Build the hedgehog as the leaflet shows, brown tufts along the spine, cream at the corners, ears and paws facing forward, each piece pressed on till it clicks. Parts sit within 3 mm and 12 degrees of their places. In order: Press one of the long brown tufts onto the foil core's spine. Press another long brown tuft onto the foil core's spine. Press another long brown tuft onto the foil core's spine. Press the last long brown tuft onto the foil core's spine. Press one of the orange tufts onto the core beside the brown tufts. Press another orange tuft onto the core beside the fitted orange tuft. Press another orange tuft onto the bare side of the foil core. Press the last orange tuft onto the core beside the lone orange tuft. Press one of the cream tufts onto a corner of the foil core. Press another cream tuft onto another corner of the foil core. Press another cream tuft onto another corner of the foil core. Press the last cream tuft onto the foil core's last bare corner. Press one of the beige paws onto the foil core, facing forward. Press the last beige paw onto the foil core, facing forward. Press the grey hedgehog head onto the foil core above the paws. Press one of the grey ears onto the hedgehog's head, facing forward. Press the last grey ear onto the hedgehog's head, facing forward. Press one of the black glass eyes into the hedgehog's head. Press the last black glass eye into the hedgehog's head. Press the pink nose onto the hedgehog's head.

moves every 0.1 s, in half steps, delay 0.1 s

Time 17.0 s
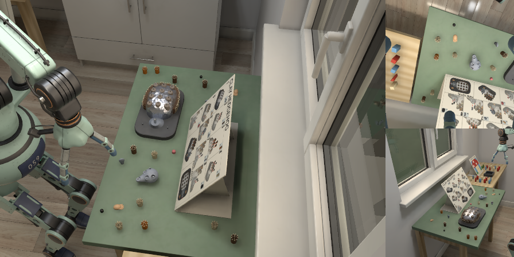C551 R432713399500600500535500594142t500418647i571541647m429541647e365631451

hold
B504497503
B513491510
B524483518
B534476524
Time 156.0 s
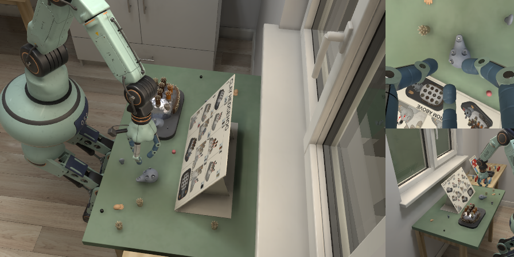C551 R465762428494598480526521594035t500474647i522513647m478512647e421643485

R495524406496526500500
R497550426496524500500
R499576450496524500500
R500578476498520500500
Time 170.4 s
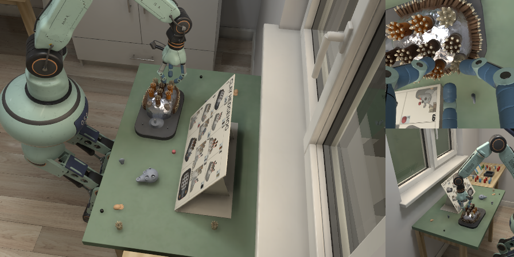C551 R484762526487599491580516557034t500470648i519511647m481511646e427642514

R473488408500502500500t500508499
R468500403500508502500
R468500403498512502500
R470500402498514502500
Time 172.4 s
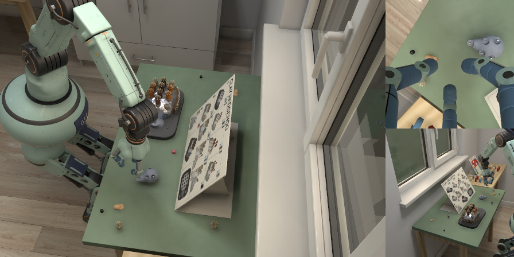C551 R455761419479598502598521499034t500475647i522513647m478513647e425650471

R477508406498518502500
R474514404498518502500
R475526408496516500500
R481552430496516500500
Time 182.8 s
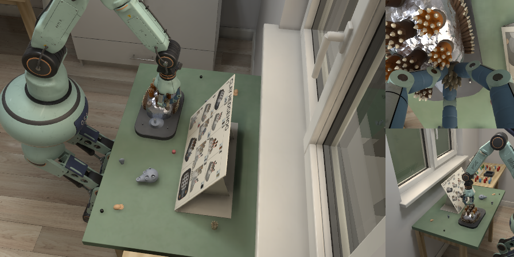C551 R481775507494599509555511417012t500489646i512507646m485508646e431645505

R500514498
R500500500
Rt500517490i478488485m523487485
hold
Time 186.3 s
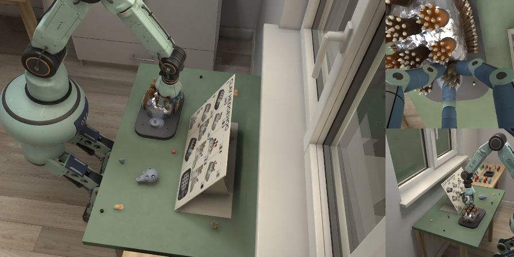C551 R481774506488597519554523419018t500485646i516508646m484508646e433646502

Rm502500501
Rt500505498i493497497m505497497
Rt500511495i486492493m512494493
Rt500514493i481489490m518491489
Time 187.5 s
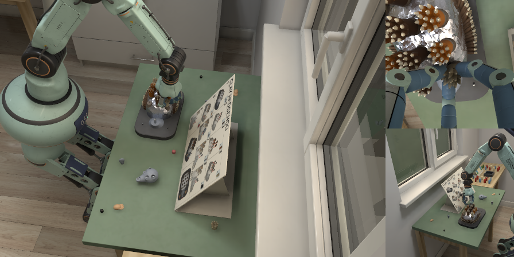C551 R481774506488597519554522419013t500487645i515508645m487506645e433647502

R500508500
R500510502
R500500500
hold
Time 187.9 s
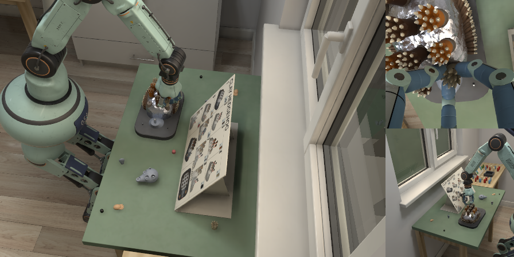C551 R481775506488597519554522419013t500487645i514508645m487505645e434647502

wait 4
Ri478489486m521493487
R500500502
R500498502
hold
R500496500
hold
R500494500
hold
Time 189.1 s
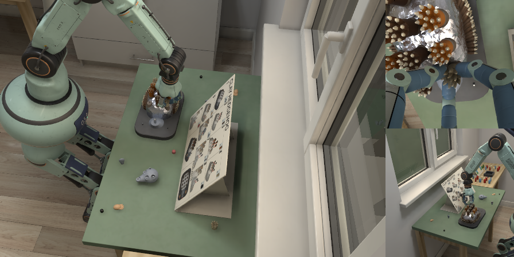C551 R481774506488597519554522419013t500487645i514508645m487506645e433646502

R500494500
hold
hold
R500494500
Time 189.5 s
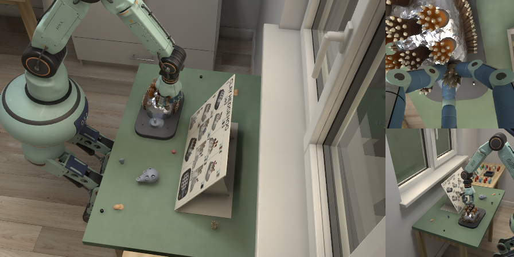C551 R481773506488597519554522419013t500488645i514508645m487506645e433646502

R500488500i477488486m522493488
R500488500
R500490500
R500494500
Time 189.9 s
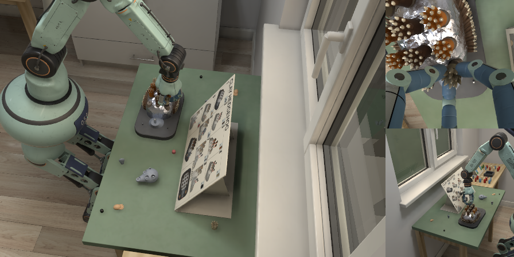C551 R481771506488597519554522419013t500488645i514508645m487506645e431645502

R500498500
hold
hold
R500500500498500498500t500513493i478489486m521494488
R498500500495500494500t500512493m520494489
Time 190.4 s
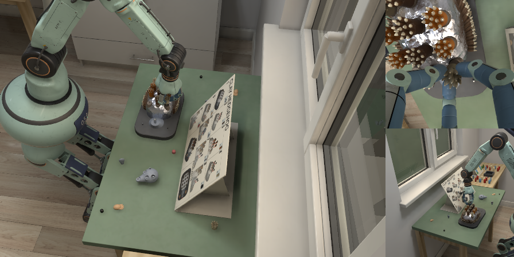C551 R481771506488598518554522418013t500488644i515508645m487507645e431645502

R496500500493500493500
R498500500493500493500t500511494i479490487m519495490
R498502500496500496500
R500504500496500498500
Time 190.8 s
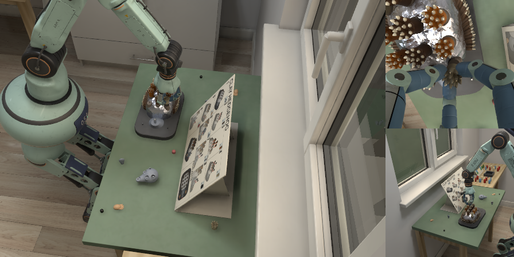C551 R481771506493599514555516418013t500488644i515508645m487507645e429643504

R500506500
R500506500
R500506500
R500506500
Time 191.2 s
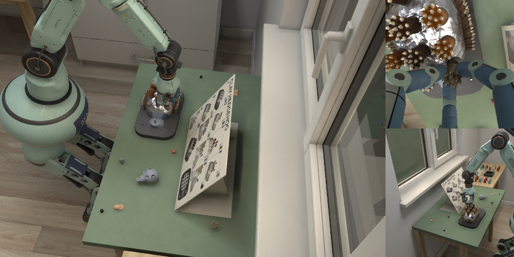C551 R481772506493599513555515417013t500488644i515508645m487507645e429644504

R498506500
R498506500
R500506500
R500506500
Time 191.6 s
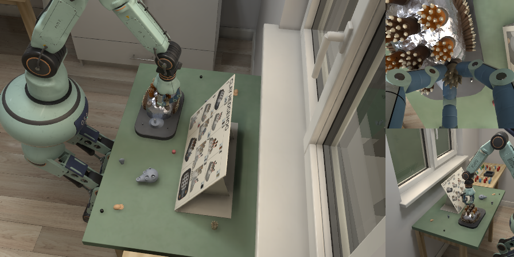C551 R481773506493599513555515418013t500488644i515508645m488507645e430644504

R500506500
R500506500
R500508500
R500508500
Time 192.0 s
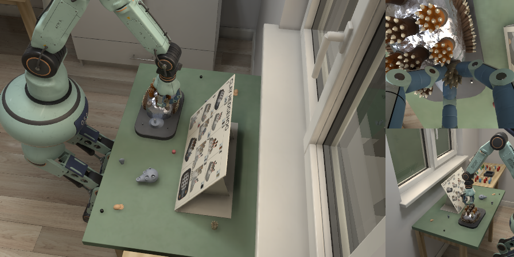C551 R481775506493599513555515418013t500488644i515508645m488507645e431645504

R500510500t500510495i478491487m518496491
R500512500
R500500500
hold
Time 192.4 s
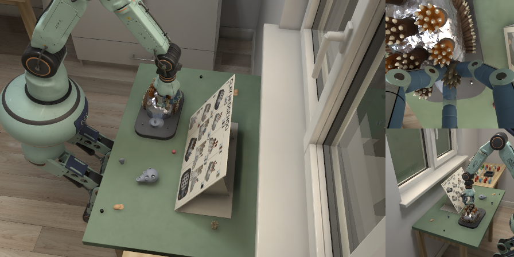C551 R481775507493599513555515418013t500487645i515508645m487507645e431645504

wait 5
R500500498
R500498498
hold
R500496498
hold
R500494498
R500500498
hold
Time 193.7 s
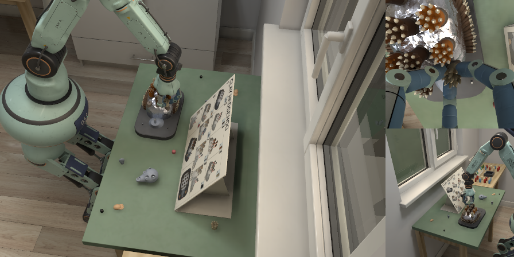C551 R481774506493599513555515418013t500488645i515508645m487507645e431645504

hold
hold
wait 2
R500500500
R498498500i477492487m518495491
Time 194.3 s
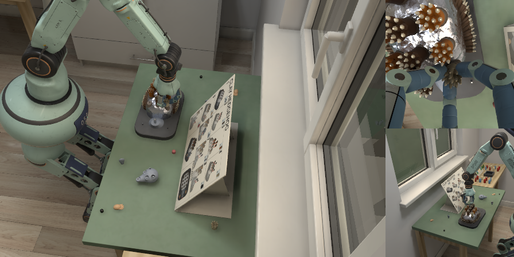C551 R481774506493599513555515418013t500488645i515508645m487507645e431645504

R498494498
R500490498
R500488498
R500490498
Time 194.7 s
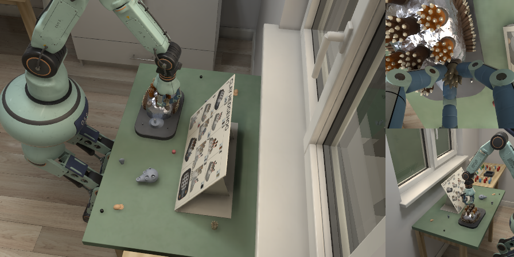C551 R481773506493599513555515418013t500488645i514509645m487507646e430644504

R500492498
hold
R500498500
Rt500509495m519495489
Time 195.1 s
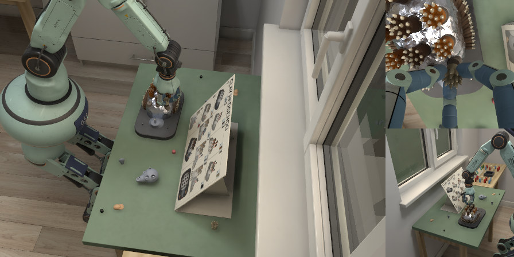C551 R481771506493599513555515418013t500488644i514510645m487508646e429643504

hold
hold
hold
R500502500
R500504500
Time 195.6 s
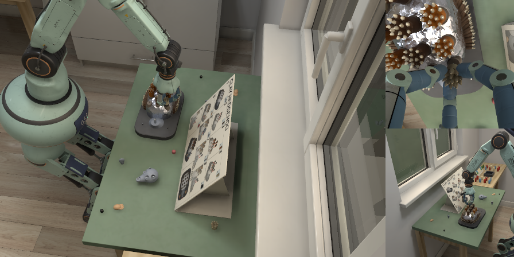C551 R481771506493599513555515418013t500488644i514510645m487508645e429643504

R500504502
R500504502
R500506500
R500506500
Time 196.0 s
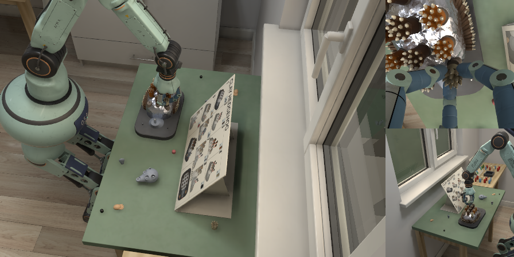C551 R481772506493599513555515418013t500489644i514510645m487508645e430644504

R500506500t500508496i478490486m520496490
R500506498
R500506498
R500506500
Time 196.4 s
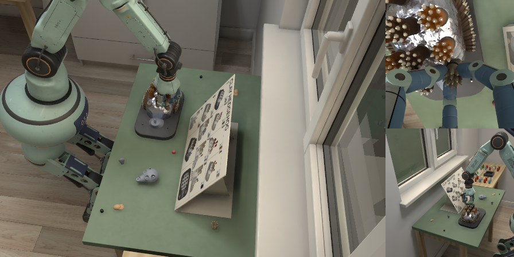C551 R481773506493599513555515418013t500488644i514509645m487508645e430644504

R500508500
R500508498
R500506498
R500508498
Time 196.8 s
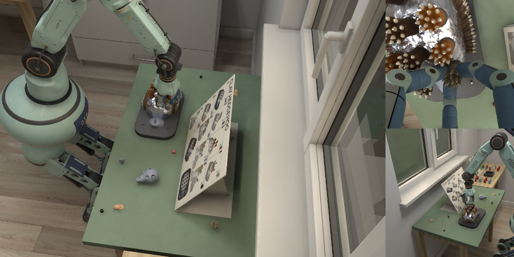C551 R481775506493599513555515418013t500488645i514509645m487507645e431645504

R500510500
R498512500
R500500500m518497491
hold
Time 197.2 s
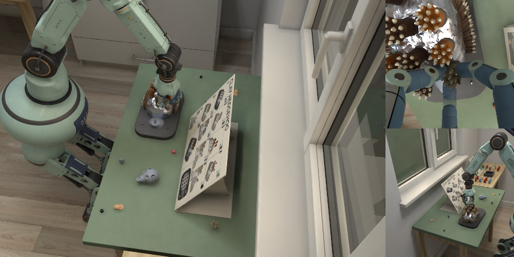C551 R481775506493599513555515417013t500487645i514508645m488507645e431645504

Rm519496491
hold
hold
hold
R500500498
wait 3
R498498498
hold
R500498498
hold
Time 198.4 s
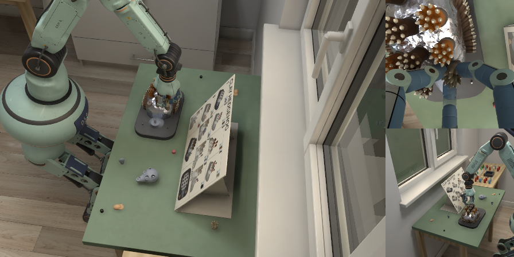C551 R481774506493599513555515418013t500487645i514509645m488507645e431645504

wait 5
R500498500t500505498i488495494m510498496
Rt500501500i499500500m501500500
R500494500t500498500i502501500m498501500
R498490500t500496500i503502500m497502500
R500482500
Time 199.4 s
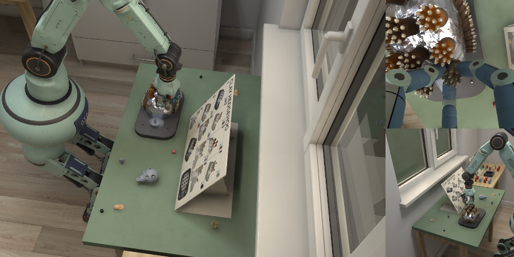C551 R481774507493599513555515418018t500485646i517510646m485508646e430644504

R500476500
R500472500
R500466500t500498500m499501500
R500462500t500497500m498502500
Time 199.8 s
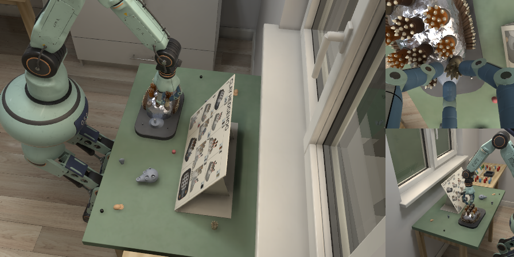C551 R481768507493599513555515418022t500483645i518511645m484509646e426642504

R502462500t500496501i500500501
R502466500i501500501m498501501
R500470500t500498501
R500478500
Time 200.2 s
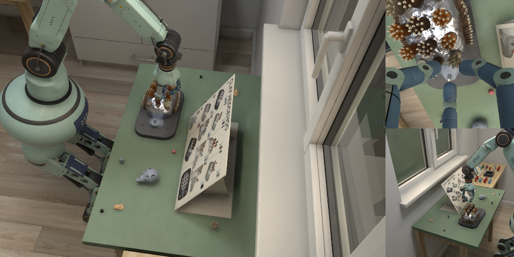C551 R481760507493599513555515418027t500479646i519511646m482511646e421639505

R500486500
R500494500
hold
hold
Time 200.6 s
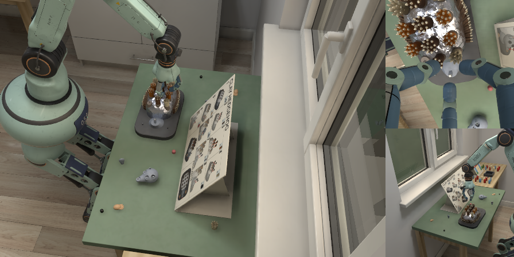C551 R481758507493599513555515418028t500478647i519511646m481511647e420638505

B500499500
B501496500
B501491500
R502500498 B502486500
B503481500
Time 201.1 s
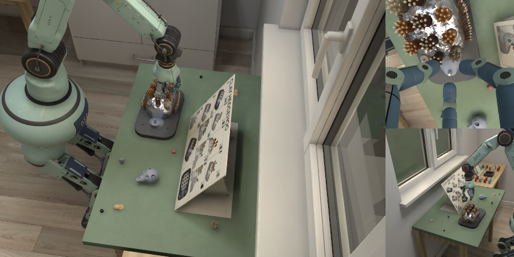C551 R481758504493599513555515417028t500478647i519511646m481511647e420638501

B503477500
B504474500
B504471500
B504467500
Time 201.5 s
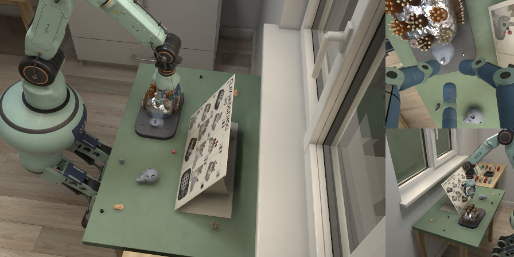C551 R481758493493599513555515418028t500478647i519511646m481511647e420638490

B505465501
B505465501
B505464500
B505463500
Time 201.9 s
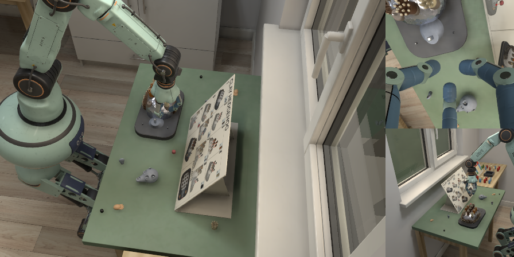C551 R481758478493599513555515418028t500478647i519511646m481511647e421638474

B505463500
B505464500
B505467500
B505470500
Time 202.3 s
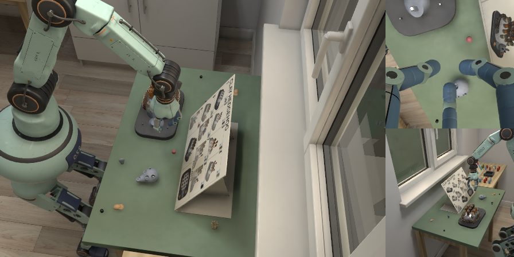C551 R481758462493599513555515418028t500478647i519511646m481511647e421638458

B504472500
B503475500
B503479500
B502484500
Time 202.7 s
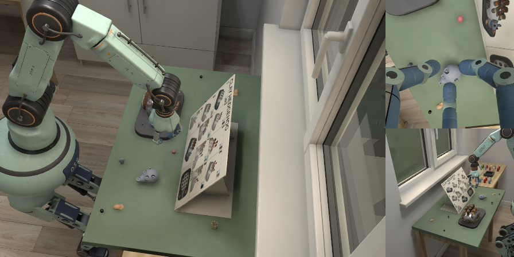C551 R482758449493599513555515418028t500478647i519511646m481511647e421638447

B502488500
B501493500
hold
hold
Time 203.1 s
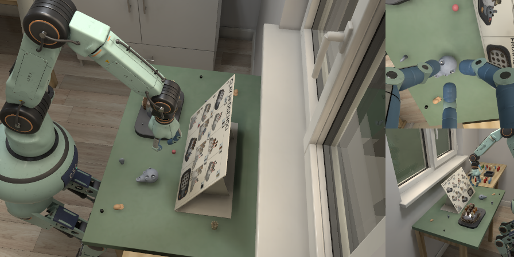C551 R482758445493599513555515418028t500478647i519511646m481511647e421638443

hold
hold
R500500498500502500500t500499500i501501500m499501500
R499500492502510500500
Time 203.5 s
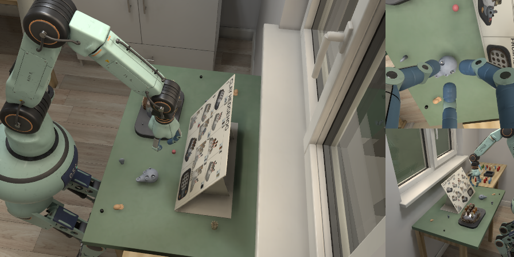C551 R482758445493599513555515418028t500478647i519511646m481511647e421638443

R498502484502518500500
R499504468502522500500
R499506452504526500500t500499500
R498510436504528502500
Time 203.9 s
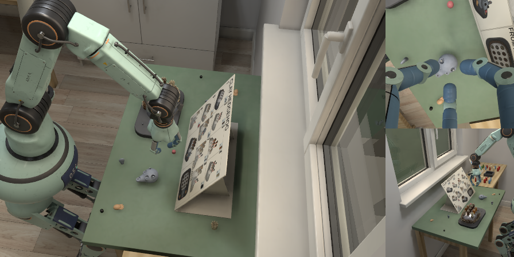C551 R482758440495599516543516411030t500477647i520512646m480512647e421639441

R499512424504528502500i501500500m499500500
R498512422504530500500
R499510424504530500500t500499500i501501500
R496510420502532500500
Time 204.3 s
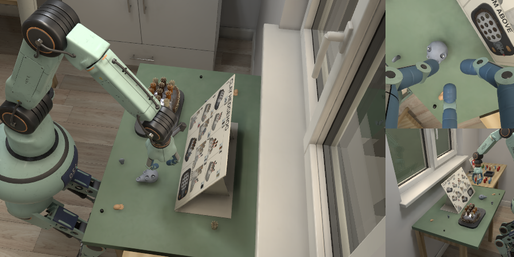C551 R481761424499598520521520404031t500476647i521512646m479512647e423641435

R496512418502532502500
R498510418504532502500
R498510416504532500500i501500500m499501500
R500512418502532500500
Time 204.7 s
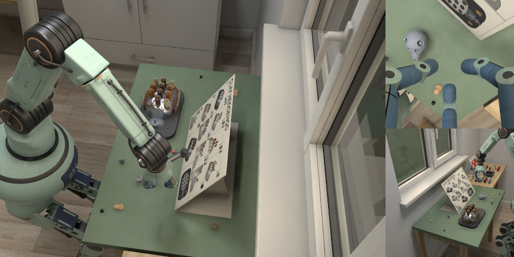C551 R481763406503597524497524403032t500475647i521512646m479512647e426644426

R502514421502532500500
R510516423504532500500
R521520426504530502500t500499500
R538526438502528502500
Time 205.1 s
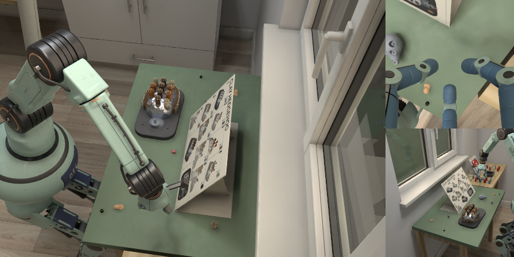C551 R483766388509596525474527407034t500475647i522512646m478513647e430650416

R552530453502528500500
R562534474502526500500
R571536489502524500500
R577534505502518498500
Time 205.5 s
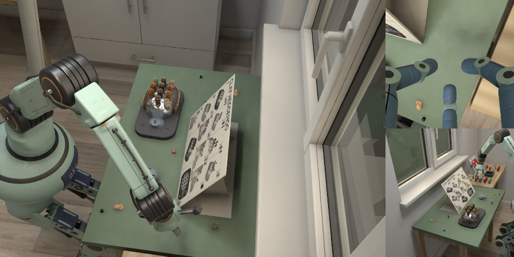C551 R495773379513596526455529415034t500475647i522512646m478513647e438660409

R576532515500512498500
R574532519
R572530519500502498500
R560524516
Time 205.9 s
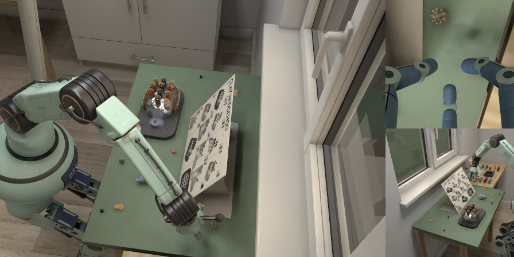C551 R511780382515596525449529419034t500475647i522512646m478513647e447670409

R548518515
R533512511
R521508506
R508504501
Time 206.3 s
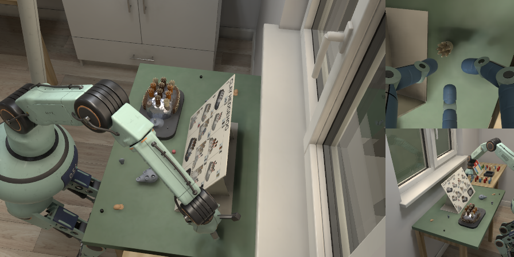C551 R521784385515596525449529419034t500475647i522512646m478513647e451676409

hold
hold
R511518511
R522536522
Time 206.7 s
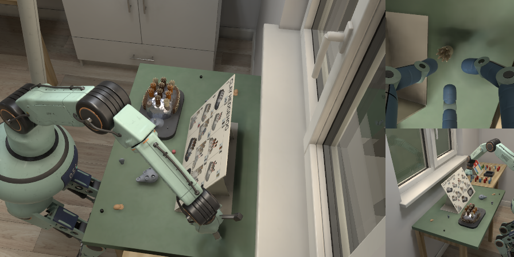C551 R521784385516596525449530419034t500475647i522512646m478513647e452677409

R522546522
R514546519
R505530512
R502510504
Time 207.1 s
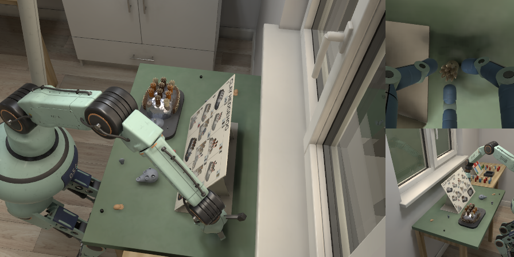C551 R525794390516596525449530419034t500475647i522512646m478513647e456683410

hold
hold
Rt500505500i496498500m505497500
hold
Rt500505500i496498500m505497500
